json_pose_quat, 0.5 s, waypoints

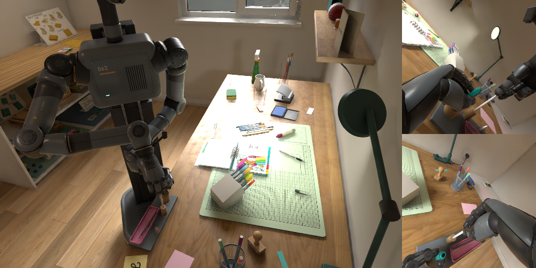R 481 39 149, 0 0 -100, 99 11 0, 0, tips 17 40 124, 24 54 124, 6 50 124, -13 40 63. L 410 53 85, 100 -10 0, -10 -100 -1, 7, tips 17 -34 123, 25 -58 124, 6 -58 124, -14 -43 56. Base. Camera 1155 15 863, -78 22 -59, 30 95 -5
{"right": {"position": [0.481, 0.039, 0.149], "rotation": [0.001, 0.666, 0.746, 0.003], "gripper": 0.000, "thumb": [0.017, 0.040, 0.124], "index": [0.024, 0.054, 0.124], "middle": [0.006, 0.050, 0.124], "ring": [-0.013, 0.040, 0.063]}, "left": {"position": [0.410, 0.053, 0.085], "rotation": [0.031, 0.708, -0.037, 0.705], "gripper": 0.007, "thumb": [0.017, -0.034, 0.123], "index": [0.025, -0.058, 0.124], "middle": [0.006, -0.058, 0.124], "ring": [-0.014, -0.043, 0.056]}, "base": [0.000, 0.000, 0.000]}

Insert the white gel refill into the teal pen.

{"right": {"position": [0.472, 0.041, 0.221], "rotation": [0.001, 0.665, 0.747, 0.002], "thumb": [0.017, 0.042, 0.123], "index": [0.024, 0.052, 0.124], "middle": [0.006, 0.048, 0.124], "ring": [-0.013, 0.040, 0.064]}, "left": {"position": [0.409, 0.052, 0.085], "rotation": [0.032, 0.708, -0.036, 0.705], "gripper": 0.000, "thumb": [0.020, -0.059, 0.113], "index": [0.024, -0.049, 0.120], "middle": [0.006, -0.041, 0.114], "ring": [-0.013, -0.043, 0.056]}}
